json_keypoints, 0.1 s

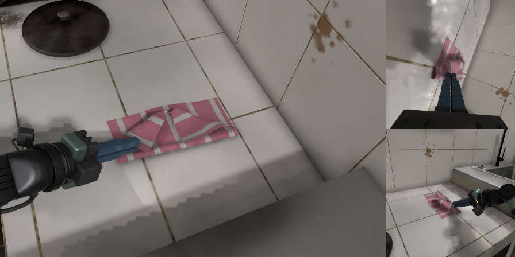R 548 -53 34, 81 28 -52, 45 26 85, 2. Camera 487 -367 559, 28 49 -83, 92 -39 9
{"arm": {"points": [450.7, -86.1, 96.0, 542.8, -55.6, 24.6, 552.7, -49.9, 43.1]}}

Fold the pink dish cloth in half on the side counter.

{"arm": {"points": [436.7, -78.6, 97.3, 532.0, -62.9, 25.5, 541.9, -58.2, 42.5]}}
